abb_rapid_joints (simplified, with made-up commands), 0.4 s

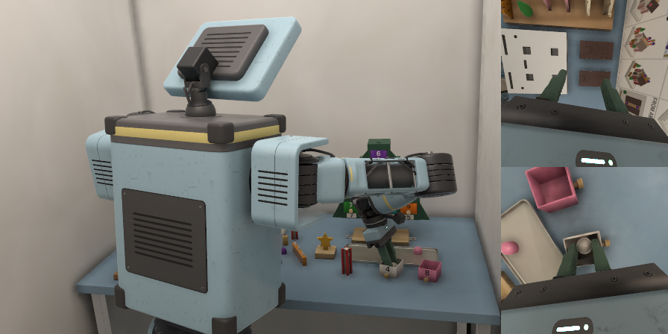R joints 89 42 -111 100 -111 83 -26, 422 -299 31, -1 -34 -94, -100 1 0, 26. L joints 101 44 -98 123 -91 102 -4, 346 234 192, -5 31 -95, 99 14 -1, 62. Torso joints 517. Base. Camera -931 -794 765, 78 55 -28, 56 -83 -8
T_ROB_R: MoveAbsJ [89.3,42.5,-110.7,100.0,-110.7,83.4,-25.6], v10, fine, tool0;
T_ROB_R: g_MoveTo 25.9;
T_ROB_L: MoveAbsJ [101.4,44.2,-97.8,122.5,-91.4,102.4,-4.2], v10, fine, tool0;
T_ROB_L: g_MoveTo 62.0;
Set_torso [516.7];
Set_base [0.0,0.0,0.0];

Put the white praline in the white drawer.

T_ROB_R: MoveAbsJ [88.8,42.3,-110.8,99.5,-111.1,82.9,-25.6], v20, fine, tool0;
T_ROB_R: g_MoveTo 23.5;
